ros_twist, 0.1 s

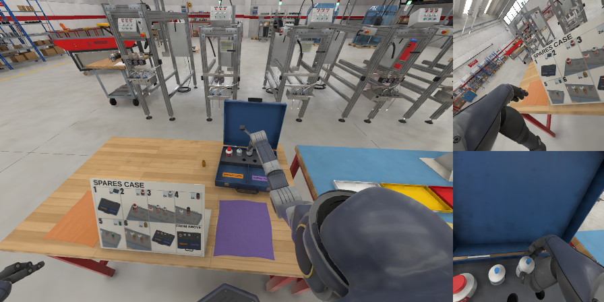R 658 -500 91, 34 15 -93, 41 -91 0, 29, tips 15 27 124, 23 71 125, 6 70 125, -10 43 56, -22 41 51. L 338 324 241, 26 0 -97, -97 0 -26, 96, tips 15 12 123, 21 -106 124, 4 -106 125, -13 -107 122, -28 -104 102. Base. Head -28 42. Camera 107 -40 703, 65 -35 -67, -47 -88 0

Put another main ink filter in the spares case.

right_twist: {linear: {x: -0.004, y: -0.010, z: -0.010}, angular: {x: -0.08, y: 0.05, z: 0.00}}
right_gripper: {position: 0.014}
right_thumb: {thumb_x: 0.000, thumb_y: 0.000, thumb_z: 0.000}
right_index: {index_x: 0.000, index_y: 0.000, index_z: 0.000}
right_middle: {middle_x: 0.000, middle_y: 0.000, middle_z: 0.000}
right_ring: {ring_x: 0.000, ring_y: 0.000, ring_z: 0.000}
right_little: {little_x: 0.000, little_y: 0.000, little_z: 0.000}
left_twist: {linear: {x: 0.000, y: 0.000, z: 0.000}, angular: {x: 0.00, y: 0.00, z: 0.00}}
left_gripper: {position: 0.096}
left_thumb: {thumb_x: 0.000, thumb_y: 0.000, thumb_z: 0.000}
left_index: {index_x: 0.000, index_y: 0.000, index_z: 0.000}
left_middle: {middle_x: 0.000, middle_y: 0.000, middle_z: 0.000}
left_ring: {ring_x: 0.000, ring_y: 0.000, ring_z: 0.000}
left_little: {little_x: 0.000, little_y: 0.000, little_z: 0.000}
cmd_vel: {linear: {x: 0.000, y: 0.000}, angular: {z: 0.00}}
head: {pan: 0.00, tilt: 0.00}
